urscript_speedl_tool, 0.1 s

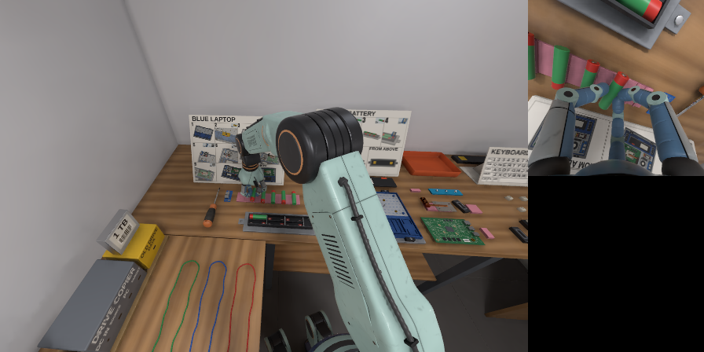R -50 599 515, -1 100 1, -99 -1 16, 10, tips 0 -20 145, 6 8 142, -6 8 142. Base. Camera 637, 0 70 72, 100 0 0

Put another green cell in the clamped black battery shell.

speedl(in_tool([0.062, -0.119, -0.066, 0.00, -0.02, 1.46]), a=5)
rq_move(255)
set_thumb([0.000, 0.000, 0.000])
set_index([0.000, 0.000, 0.000])
set_middle([0.000, 0.000, 0.000])
set_base([0.000, 0.000, 0.00])
